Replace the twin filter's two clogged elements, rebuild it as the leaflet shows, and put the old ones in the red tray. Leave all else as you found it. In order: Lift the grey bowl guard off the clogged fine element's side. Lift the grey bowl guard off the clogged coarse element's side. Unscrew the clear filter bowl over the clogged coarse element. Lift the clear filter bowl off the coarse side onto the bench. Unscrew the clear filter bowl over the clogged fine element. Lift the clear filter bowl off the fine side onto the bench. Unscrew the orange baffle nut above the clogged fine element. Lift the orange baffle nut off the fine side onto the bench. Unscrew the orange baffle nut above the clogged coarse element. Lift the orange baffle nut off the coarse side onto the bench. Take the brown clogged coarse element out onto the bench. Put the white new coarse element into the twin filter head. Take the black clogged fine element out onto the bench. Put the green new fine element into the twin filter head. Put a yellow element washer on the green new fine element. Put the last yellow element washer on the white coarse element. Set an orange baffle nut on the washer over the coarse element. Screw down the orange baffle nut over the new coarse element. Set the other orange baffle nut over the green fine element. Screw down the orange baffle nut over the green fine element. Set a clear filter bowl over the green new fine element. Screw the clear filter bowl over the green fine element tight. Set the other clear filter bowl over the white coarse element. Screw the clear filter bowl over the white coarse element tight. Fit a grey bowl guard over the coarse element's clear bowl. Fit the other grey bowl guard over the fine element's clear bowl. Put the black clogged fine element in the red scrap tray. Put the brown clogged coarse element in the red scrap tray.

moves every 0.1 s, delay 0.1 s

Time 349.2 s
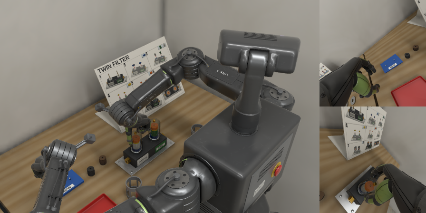C538 R477727491500600500517500598056t515511625i524582626m506583626r490541566l479540559e531652508 L420710425500600500571500430035t515478624i524428625m507428626r490460566l479461560e442662331

R502499500500447501500
R502499500500448500500
R502498500500448500500
R501498500500447501500
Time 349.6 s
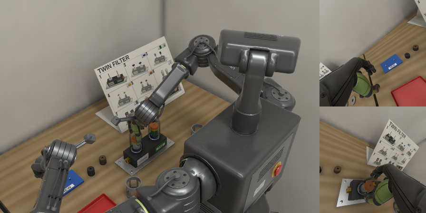C538 R478727491501600500443500582056t515511625i524582626m506583626r490541566l479540559e544646518 L420710425500600500571500430035t515478624i524428625m507428626r490460566l479461560e442662331

R501499500500447501500
R502499500500448500500
R502499500500450500500
R501498501499457501500e516484502
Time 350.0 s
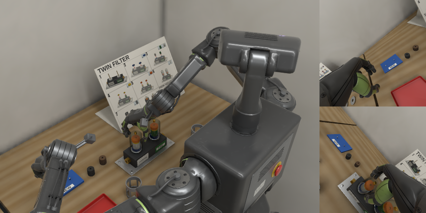C538 R478727490501600501402501519056t515511625i524582626m506583626r490541566l479540559e559643524 L420710425500600500571500430035t515478624i524428625m507428626r490460566l479461560e442662331

R500498502499476501500
R499498501
hold
hold
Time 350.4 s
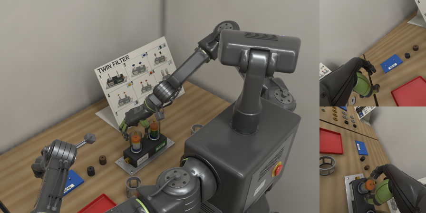C538 R478727490500600500400500497056t515511625i524582626m506583626r490541566l479540559e561640524 L420710425500600500571500430035t515478624i524428625m507428626r490460566l479461560e442662331

hold
Rt500502500i500498500m500497500
Rt500505500i500495500m500495500
Ri500495500m500495500
